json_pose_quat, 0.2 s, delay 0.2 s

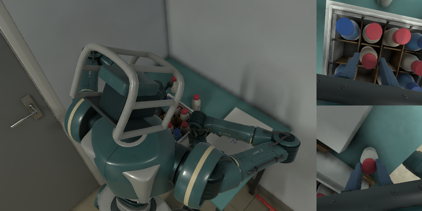R 293 -103 882, 5 -7 -100, -79 -61 0, 29. L 388 120 898, 24 -8 -97, -30 -95 0, 42. Base. Camera -251 -338 1883, 51 40 -76, 53 -84 -9
{"right": {"position": [0.293, -0.103, 0.882], "rotation": [0.019, 0.896, -0.442, 0.039], "gripper": 0.029}, "left": {"position": [0.388, 0.120, 0.898], "rotation": [0.021, 0.980, -0.153, 0.127], "gripper": 0.042}, "base": [0.000, 0.000, 0.000]}

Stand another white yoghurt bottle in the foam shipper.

{"right": {"position": [0.296, -0.100, 0.950], "gripper": 0.000}, "left": {"position": [0.411, 0.131, 0.949], "rotation": [0.019, 0.982, -0.137, 0.128]}}
